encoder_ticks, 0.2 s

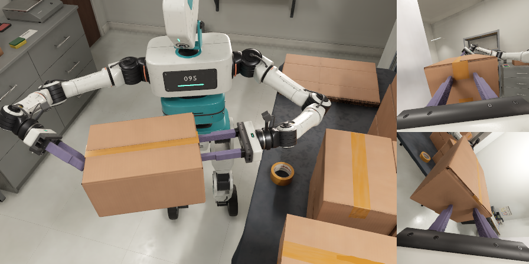R joints 87 70 -60 76 -45 78 -107, 545 -318 503, 39 81 -44, 69 6 72, 63. L joints 68 49 -55 97 -33 46 -63, 508 34 507, 10 -99 0, -99 -10 0, 64. Torso joints 402. Base. Camera 1167 43 1248, -70 -2 -71, 3 100 -6
3034,2844,1367,2913,1535,2938,832,63,2817,2603,1426,3148,1674,2576,1333,64,402,0,0,2048

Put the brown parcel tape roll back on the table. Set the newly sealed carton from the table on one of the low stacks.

3030,2833,1367,2926,1548,2931,836,64,2822,2592,1415,3160,1662,2550,1342,64,402,1,0,2054
